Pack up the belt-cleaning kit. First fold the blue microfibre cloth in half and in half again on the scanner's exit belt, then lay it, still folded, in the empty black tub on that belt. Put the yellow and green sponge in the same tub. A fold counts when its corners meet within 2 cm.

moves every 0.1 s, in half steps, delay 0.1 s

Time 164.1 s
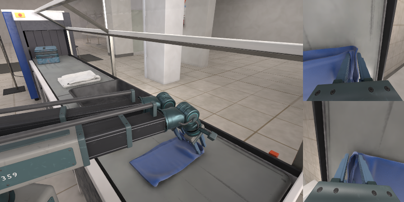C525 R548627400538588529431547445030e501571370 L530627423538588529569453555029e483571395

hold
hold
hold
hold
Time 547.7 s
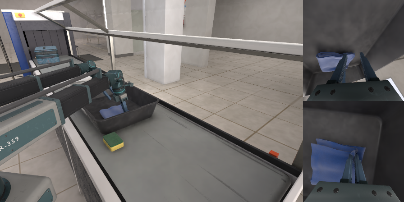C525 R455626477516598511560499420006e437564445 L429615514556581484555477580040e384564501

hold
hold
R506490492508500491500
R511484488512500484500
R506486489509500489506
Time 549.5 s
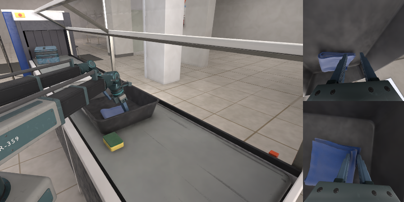C525 R458624474524595518560500420022e434564438 L429615514556581484555477580040e384564501

hold
R500486497509500489500
R503474497518500478500
R500464497523498474500
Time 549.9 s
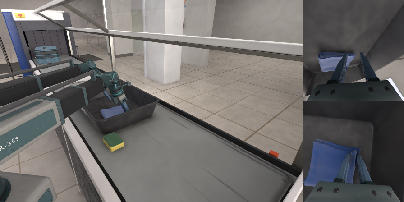C525 R458622474531592524560500420022e431564434 L429615514556581484555477580040e384564501

R503462500521498476500
R501468501518498481500
R500474503513500488500
R500484500509500495500
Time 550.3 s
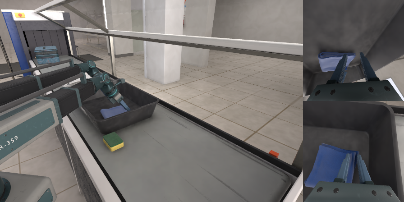C525 R458616474543583536561503421022e425564427 L429615514556581484555477580040e384564501

hold
hold
hold
R499492499 L499492499
R499480499e499484501 L499480499e500484500
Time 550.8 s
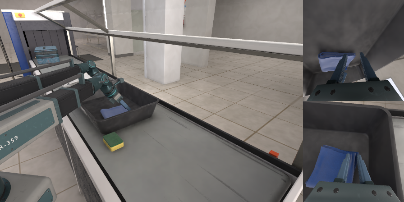C525 R459615474544582537561503421022e424563426 L429615514556581484555477580040e384563501

R499464499e499468501 L499464499e500468500
R499448499e497458500 L499448499e499458501
R499438499e495454497 L499438499e494454502
R499438499e495456497 L499438499e494456502
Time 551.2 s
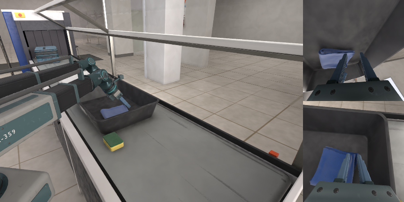C525 R459608474544581538561503421022e424555426 L429608514557581484555477580040e383555501

R499440499e496456498 L500442497e499456501
R499444499497500503500e499456501 L500444497e500456500
R499444499e499456501 L499444499e500456500
R499450499e503456503 L499450499e503456500
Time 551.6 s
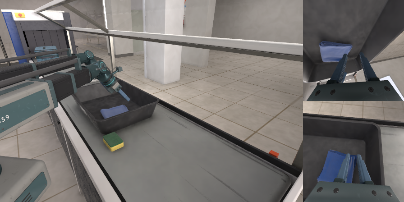C525 R458599474545581538561503421022e424548426 L429598514558580484555477580040e383548501

R499464499e505462506 L499464499e507462499
hold
hold
hold
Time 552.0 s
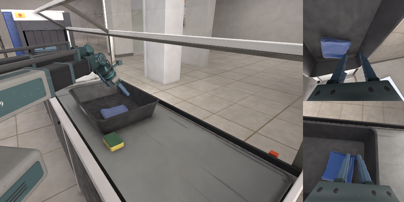C525 R458592474544582537561503421022e424540426 L429591514556581484555477580040e384540500

hold
R503502470502512509540 L489496491
R506508444505524517540 L481496485
R507510432506528522540 L477494483
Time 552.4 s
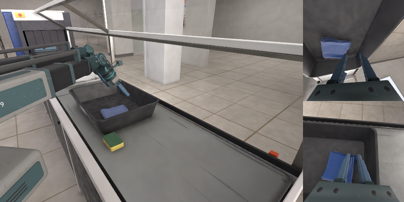C525 R459593472543583536558505419022e425541425 L428592514556581484555477580040e383541500

R504510435506528522540 L478496484
R504510438504530520540 L482496486
R504510441503530521536 L484496488
R501510443503530521500 L485496489
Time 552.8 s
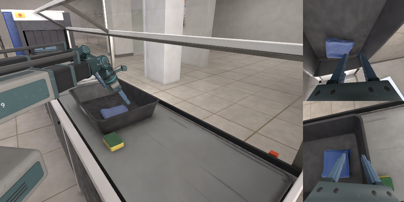C525 R460596459537588531538516409058e429541415 L424592511556581484555477580040e380541497

R499510445502530520500 L486496491
R498508446502530517500 L491496492
R496508447502530517500 L492496494
R496508450500532518500 L493496495
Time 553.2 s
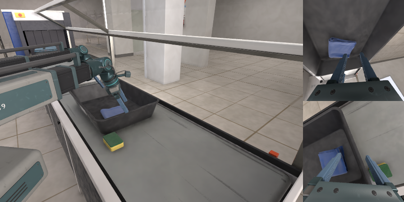C525 R460598447530592525514522403079e432541407 L421592509556581484555477580040e377541495

R494506451499532517500 L496496496
R491506454499532517500
R490504455499532517500
R490504458498532515500 L501496501
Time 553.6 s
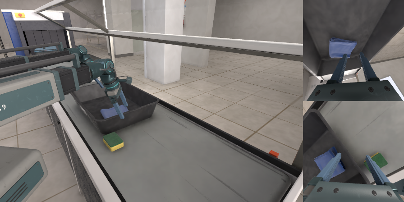C525 R459601436522596519484522404079e435541400 L421592508556581484555477580040e377541494

R490504458498532515500 L503496503
R488504462498532515500 L505496503
R484502464496532514500 L508496503
R482502465495534512500 L510496505
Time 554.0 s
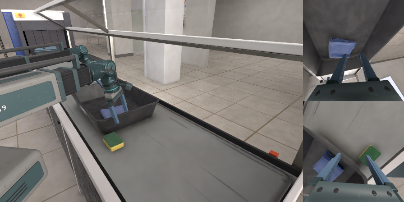C525 R457602428515598513462518409079e436541397 L422592509556581484555477580040e377541495

R484500466495534512500 L509496508
R482500471495534512500 L511496509
R479500470495532512500 L515496511
R478498472494532511500 L518496511
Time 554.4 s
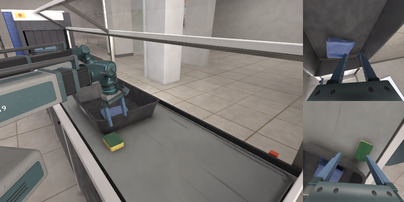C525 R454603421509599507439511421079e436541394 L424592511556581484555477580040e380541497

R477498475494532511500 L519496513
R481498482494526508500 L515496511
R487498488495518507500 L509496508
R492496494 L504496502
